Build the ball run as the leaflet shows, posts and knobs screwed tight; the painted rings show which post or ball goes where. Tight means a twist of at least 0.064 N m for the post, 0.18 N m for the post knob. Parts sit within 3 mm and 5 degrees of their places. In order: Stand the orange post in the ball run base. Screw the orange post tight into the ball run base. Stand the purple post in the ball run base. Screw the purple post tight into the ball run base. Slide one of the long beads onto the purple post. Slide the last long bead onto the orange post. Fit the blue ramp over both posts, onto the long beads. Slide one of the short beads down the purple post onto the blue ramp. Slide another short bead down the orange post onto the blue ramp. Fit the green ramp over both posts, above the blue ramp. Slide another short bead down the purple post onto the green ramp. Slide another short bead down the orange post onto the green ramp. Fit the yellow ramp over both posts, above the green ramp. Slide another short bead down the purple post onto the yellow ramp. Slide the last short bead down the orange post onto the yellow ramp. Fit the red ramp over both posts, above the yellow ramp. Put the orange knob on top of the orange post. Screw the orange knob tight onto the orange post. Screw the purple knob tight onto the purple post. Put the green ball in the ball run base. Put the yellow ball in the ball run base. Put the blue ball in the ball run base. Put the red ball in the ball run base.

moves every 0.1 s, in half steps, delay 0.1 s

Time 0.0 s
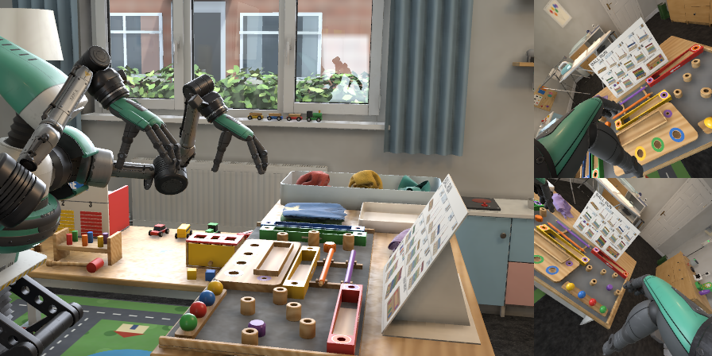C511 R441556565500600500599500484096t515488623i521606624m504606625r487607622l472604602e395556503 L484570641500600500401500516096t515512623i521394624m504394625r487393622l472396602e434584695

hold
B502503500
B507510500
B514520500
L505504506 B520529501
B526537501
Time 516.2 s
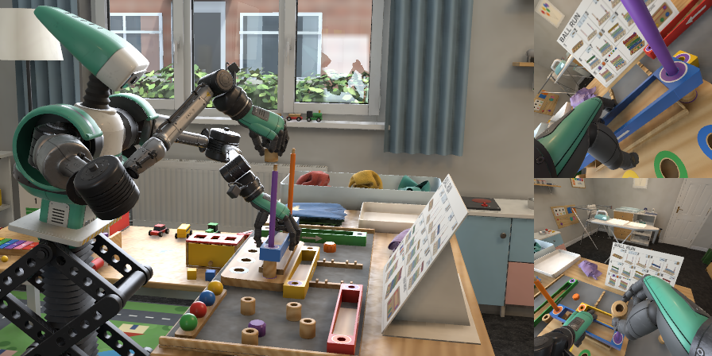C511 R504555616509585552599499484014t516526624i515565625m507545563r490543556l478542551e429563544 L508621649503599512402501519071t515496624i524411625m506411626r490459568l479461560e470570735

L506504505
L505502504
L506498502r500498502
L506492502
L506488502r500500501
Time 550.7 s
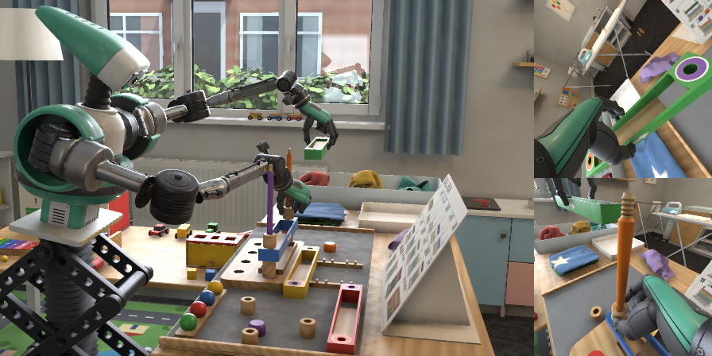C511 R518607684482584551594498535014t515525624i515563625m506545563r490543556l478542551e453576586 L543569747502597524402498519045t516482624i524422625m507422625r490457556l478458551e444544772

Rt500499500i500501500
Rt500498499i500502499
Rt500498500i500503500
Rt500492500i500510500m500498503r500499504l500500502
Ri500510500m500498507l500499503
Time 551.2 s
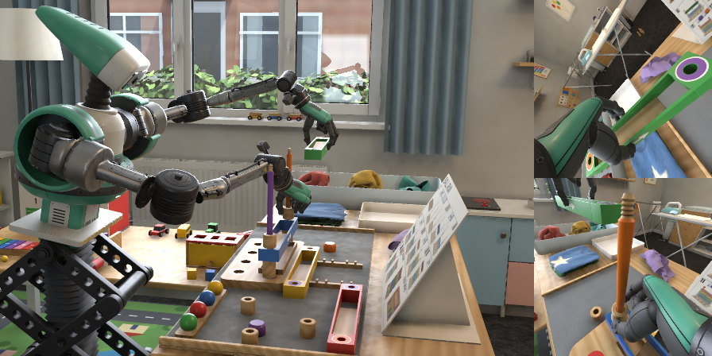C511 R518607685482584551594498535020t515521624i515567625m506545563r490543556l478542551e453576586 L543569747502597524402497519045t516482624i524422625m507422625r490457556l478458551e444544772

Rt500496500i500508500m500498508r500498507l501498506
Rm500500506l500498505
Rm500501505r500501503l500500503
Rr500500502l500500502
Rr500500502
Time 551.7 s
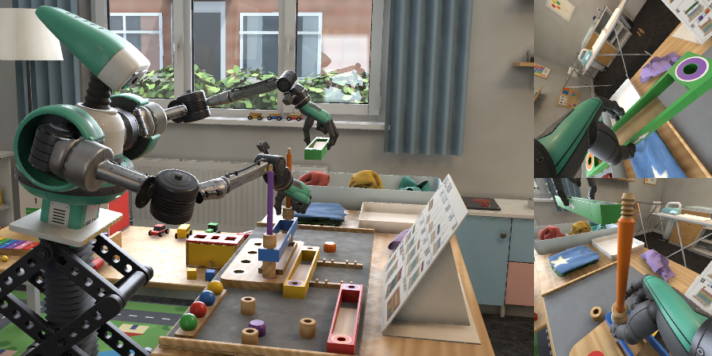C511 R518607685482584551594498535029t515516624i515577625m506543572r490541563l478539557e453576586 L543569747502597524402497519045t516482624i524422625m507422625r490457556l478458551e444544772

hold
Rr500499501l500500501
Rr500499501
hold
R504500501
R504496498
R505490496
R506482492
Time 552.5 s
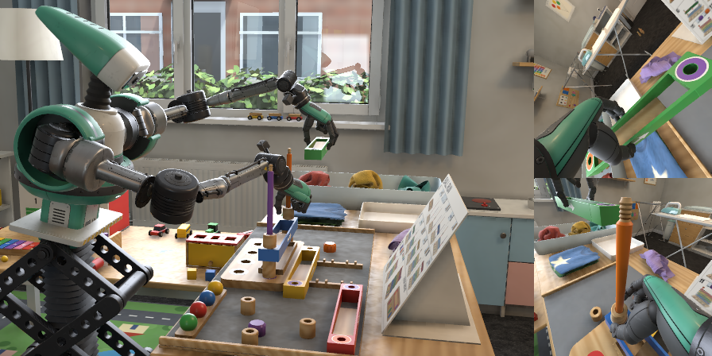C511 R518606684482584551594498535029t515516624i515577625m506544574r490540566l478540559e453576586 L543569747502597524402497519045t516482624i524422625m507422625r490457556l478458551e444544772

R507470490
R508462486
R509454484
R507446480
R507434478e498466469
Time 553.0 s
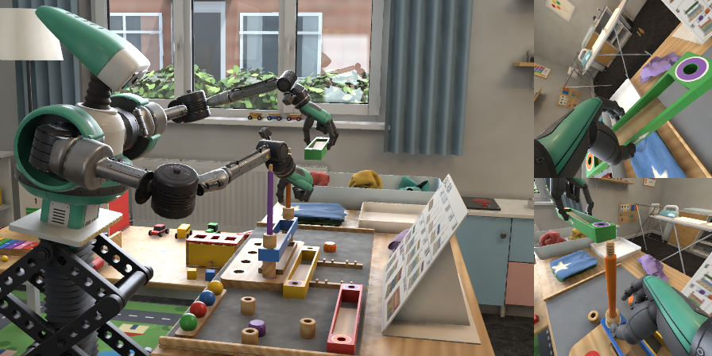C511 R520596680483584551594498535029t515516624i515577625m506544574r490540566l478540559e454572584 L543569747502597524402497519045t516482624i524422625m507422625r490457556l478458551e444544772

R508424476
R499422472
R485432464500502500500
R463444455500504500500 L501500498
R445456447500504500500 L499494492
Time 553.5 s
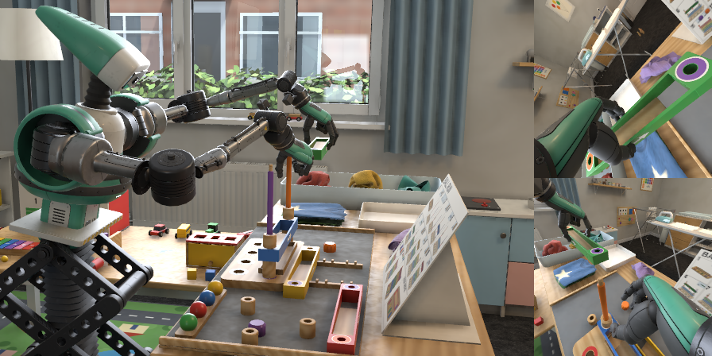C511 R516576670484584551594498533029t515516624i515577625m506544574r490540566l478540559e453563575 L543569747502597524402497519045t516482624i524422625m507422625r490457556l478458551e444544772

R433464443499506502500 L494484478
R429466445499506502500e452486417 L486472465
R428466446499506502500e450484420 L483464455
R428466446499506502500e446486425 L483462452
R433476443500506503500e439492427 L484464451
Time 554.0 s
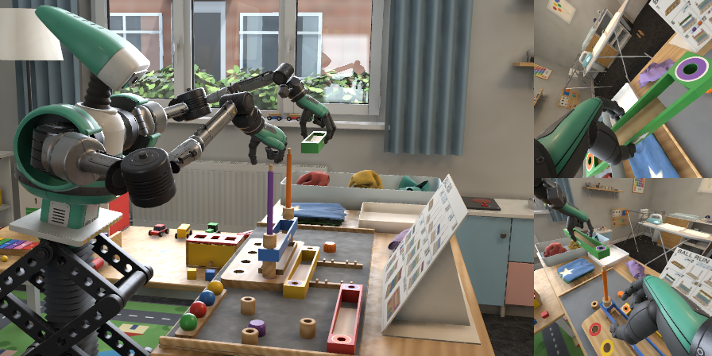C511 R497566655488584552596497527029t515516624i515577625m506544574r490540566l478540559e442560557 L539561737502597524402498519045t516482624i524422625m507422625r490457556l478458551e445541771

R442486437500506503500 L484462451
R454506428499506502500 L483464450
R466526422498506503500 L479470447
R474540418498508503500 L480480443
R478544416500508503500 L483492440502500501500
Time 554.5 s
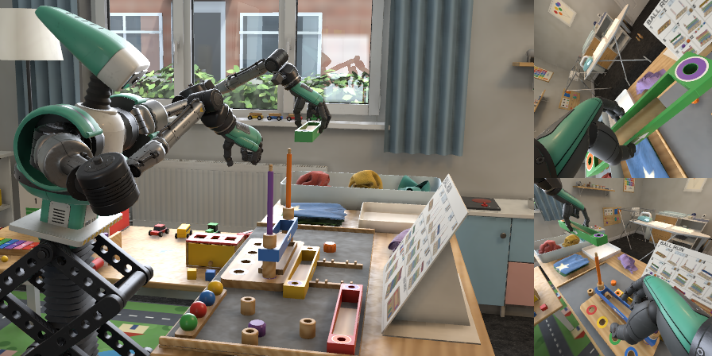C511 R485568636491585552598498520029t515516624i515577625m506544574r490540566l478540559e424561541 L533552723502597524402498519045t516482624i524422625m507422625r490457556l478458551e448537767

R479542414499508502500 L482500437e516478479
R479540414499508502500 L481504436
R481540416499508502500 L479504437
R484544418499508502500 L481502436499502502500
R494552421499508502500 L481502436
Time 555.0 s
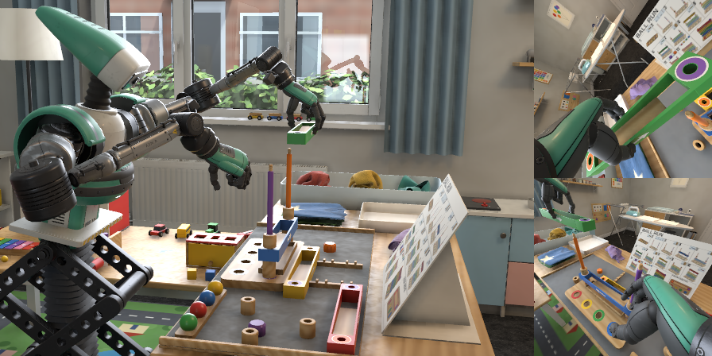C511 R479578612494585553599499512029t515516624i515577625m506544574r490540566l478540559e398560531 L528552706502597525402497519045t516482624i524422625m507422625r490457556l478458551e453534762

R511558426499506502500 L482502437
R522564427500506500500 L481502438
R524568428500506500500 L481502438t501479495i500511499m499512497e520474463
R521568428499508502500 L479502437
R519566427499508502500 L478500436
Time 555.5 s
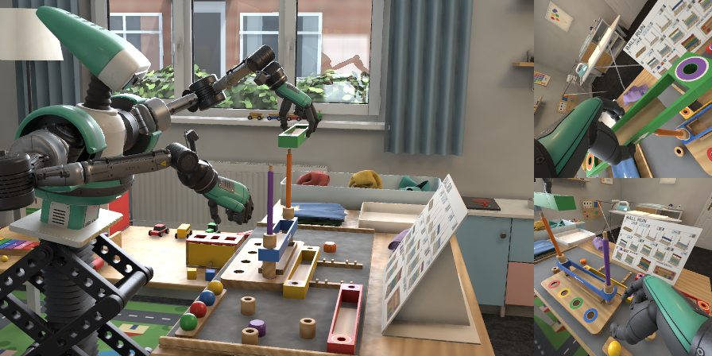C511 R483593594497585553600499507029t515516624i515577625m506544574r490540566l478540559e386557530 L522552690502597525402497520045t516482624i524422625m506422625r490457556l478458551e457531756

R520564430500506500500 L479500437
R520564433500506500500 L481502438
R522564447499506502500 L484504438
R525564464 L484502438e521476446
R526558479 L484504438e517474443
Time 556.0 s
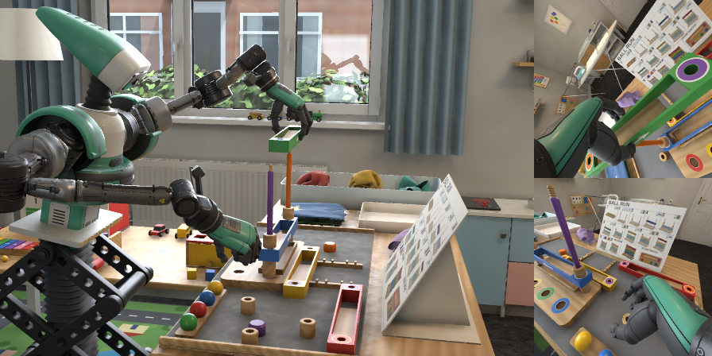C511 R487610577499585553600500502029t515516624i515577625m506544574r490540566l478540559e384557530 L516552673502597525402497520045t516482624i524422625m506422625r490457556l478458551e462528747

R522552487 L484508438
R519546492 L487516440
R518534493 L489514442
R511526496 L489512452
R507518498 L494508468
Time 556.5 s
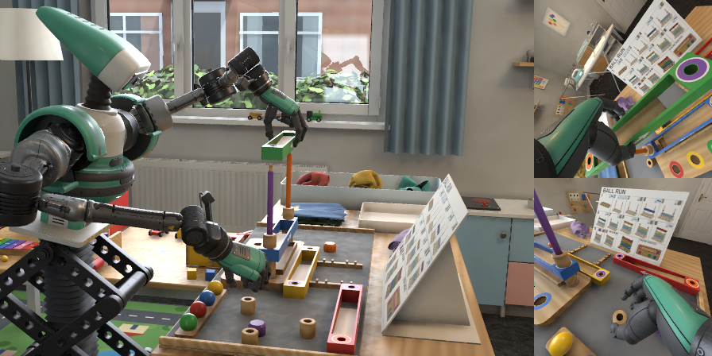C511 R492622573499585553600500502029t515516624i515577625m506544574r490540566l478540559e389563530 L512555656502597525402497520045t516482624i524422625m506422625r490457556l478458551e467525732

R504510501 L499504484
L501504496
hold
hold
hold
hold
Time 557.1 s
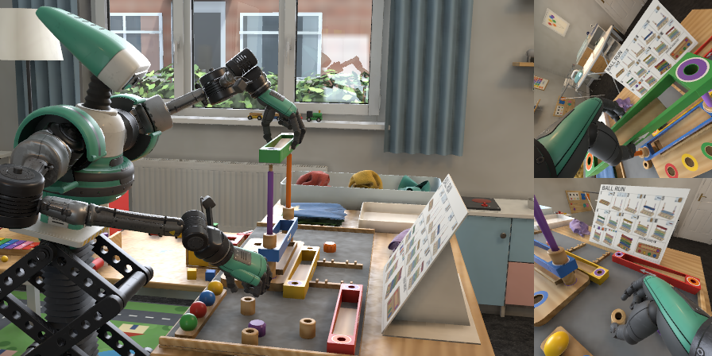C511 R493623573499585553600500501029t515516624i515577625m506544574r490540566l478540559e390564530 L511555653502597525402497520045t516482624i524422625m506422625r490457556l478458551e468525730

hold
hold
L502500504
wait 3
R503506502
R503512502
R504522505e497494500
